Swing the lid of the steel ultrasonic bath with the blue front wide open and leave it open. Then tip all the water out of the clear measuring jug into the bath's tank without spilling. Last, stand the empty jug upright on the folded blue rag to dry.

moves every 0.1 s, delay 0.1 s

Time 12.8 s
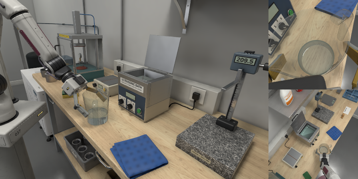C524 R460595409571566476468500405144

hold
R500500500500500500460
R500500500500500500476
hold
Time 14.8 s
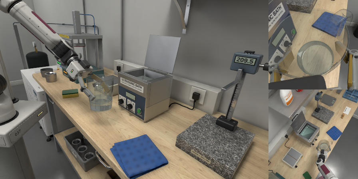C524 R466574407569561461460487409113

R536442499489507502500
R539442498489507502500
R542442498488507502500
R544445498488507502500
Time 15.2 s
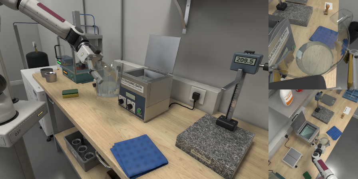C524 R477556406563558448453476415113

R546448498488508502500
R547453497488508502500
R546460497487508502500
R543468497485507503500
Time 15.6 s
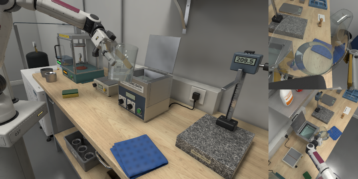C524 R491540405556553436447464423113

R535479498484506503500
R526489498482504504500
R516496498481502505500
R508500499480501506500
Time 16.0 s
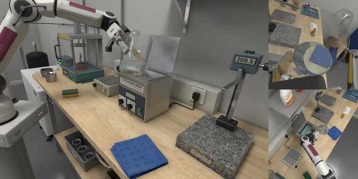C524 R503532404548545425444449434113

R503502500481501506500
R501502501482500506500
R501502500486500505500
R500501500490500503500
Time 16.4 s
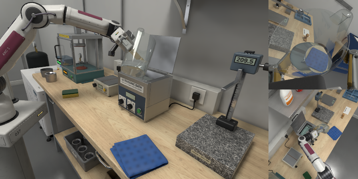C524 R505532404545531416448433447113

R500500500494500502500
hold
hold
hold
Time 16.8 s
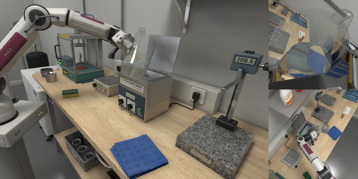C524 R505533404544525414450427453113

hold
hold
hold
hold
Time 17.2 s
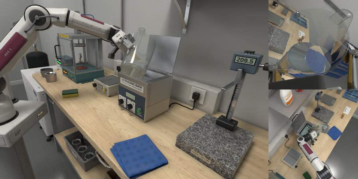C524 R505533404544525414450427453113

hold
hold
hold
hold
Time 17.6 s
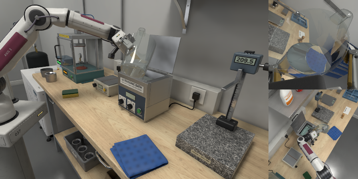C524 R505533404544525414450427453113

hold
R500499500499500500500
R500499501497500501500
R500500501495500502500
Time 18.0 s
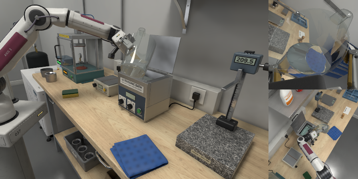C524 R505533404544525414450427453113

R500500502491500503500
R501501502487500504500
R501500503485500505500
R501500504485500505500
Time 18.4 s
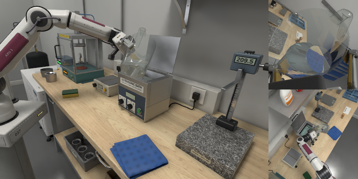C524 R505533404543520412452422459113

R501499504486500505500
R501499505487500504500
R502498504489500504500
R502498504490500504500
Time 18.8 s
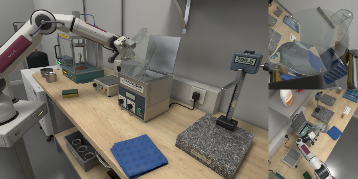C524 R506533405543508410457414472113

R502498504490500503500
R501497504490500503500
R501497505491500503500
R501497505491500503500
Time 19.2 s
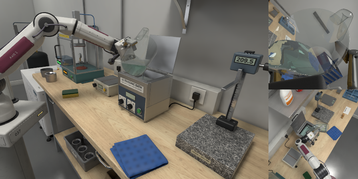C524 R506533407542500409461410482113

R502497505492500503500
R502497505491500503500
R502497505491500503500
R502497505491500503500
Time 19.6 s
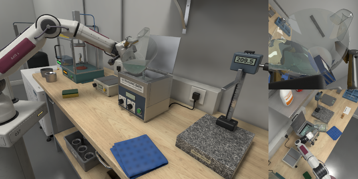C524 R507532408542493410464407490113

R502497505491500503500
R502497506491500503500
R502497506491500503500
R502496506491500503500
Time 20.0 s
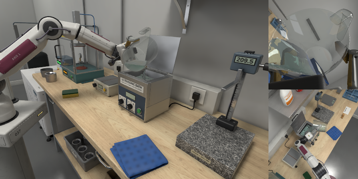C524 R508531410543486411468405499113

R502495507491500503500
R503494508490500503500
R504493510489500504500
R504492511487500504500
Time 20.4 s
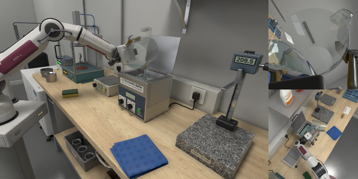C524 R508530412544479412471405509113

R505490513485500505500
R505490515484500506500
R507490518483500506500
R507491520482500506500
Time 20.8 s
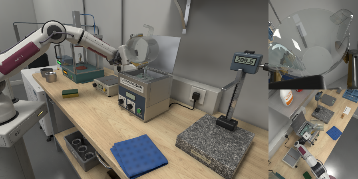C524 R510527416545469416477405523112

R507491520482500506500
R506492519483500506500
R505494515486500505500
R504496511490500503500
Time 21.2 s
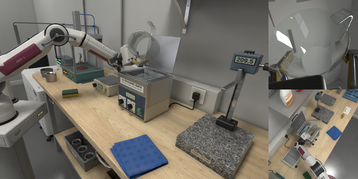C524 R512524422548457423483410540112

R503498507494500502500
hold
hold
R500499500
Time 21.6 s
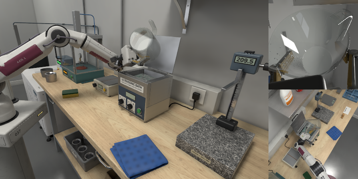C524 R513523425549452427486413548112

hold
hold
hold
hold
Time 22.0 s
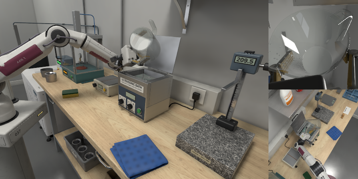C524 R513523425549452427487413548112

hold
hold
hold
hold
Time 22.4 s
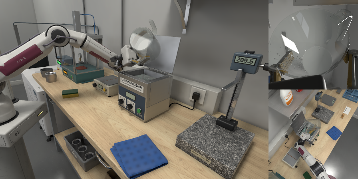C524 R513523425549452427487413548112

hold
R499501497503500499500
R498503493506500498500
R495505485513500496500
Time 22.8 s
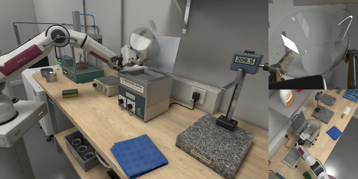C524 R513523425549452427486413548112

R493509478519500493500
R490512472525500491500
R489516468530500489500
R488518465533501488500
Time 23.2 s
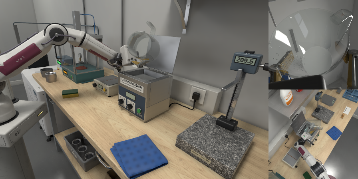C524 R511525419546462420480407532112

R488519463534502488500
R489520460535503488500
R490521456535503488500
R492525450535503487500
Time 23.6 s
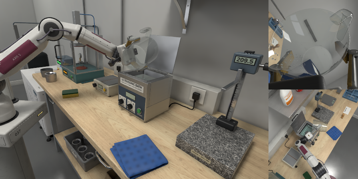C524 R507531407542486410467406499112

R495531445534504487500
R497537442534504486500
R500542440533504486500
R501546440533504486500
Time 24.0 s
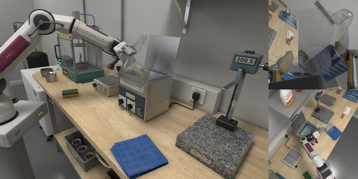C524 R505540391538514409453418467112

R503550442533504486500
R504553445533504485500
R505556448533504484500
R505557454533504484500
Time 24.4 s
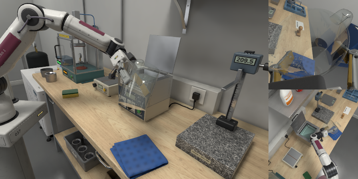C524 R506556372539539417439443445112

R504557461532504484500
R503553470530504484500
R503549478527503486500
R501541486521503489500
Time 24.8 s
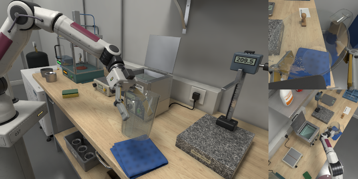C524 R507574359544558431428477434112

R501534493516502492500
R500526497
R500520499
R500513500
